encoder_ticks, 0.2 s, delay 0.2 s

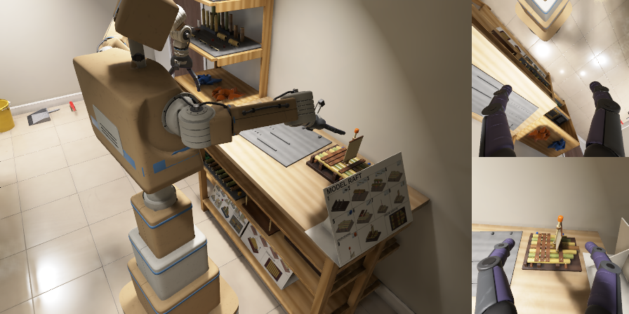R joints 92 23 -122 74 -23 -42 -133, 682 -253 314, 88 -9 -47, -10 -99 0, 119, tips 0 -68 146, 0 67 147. L joints 128 40 -109 123 -84 28 124, 315 286 400, -4 6 -100, -70 71 7, 126, tips 0 74 146, 0 -74 146. Torso joints 665. Base. Camera -353 -880 1010, 51 61 -60, 77 -64 1
3099,2309,659,2891,1788,1575,539,119,0,-68,146,0,67,147,3503,2503,807,3452,1094,2371,3456,126,0,74,146,0,-74,146,665,0,0,2048

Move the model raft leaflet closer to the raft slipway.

3132,2366,666,3014,1709,1585,553,119,0,-68,146,0,67,147,3522,2503,713,3441,1187,2264,3495,105,0,61,146,0,-61,146,666,0,0,2048
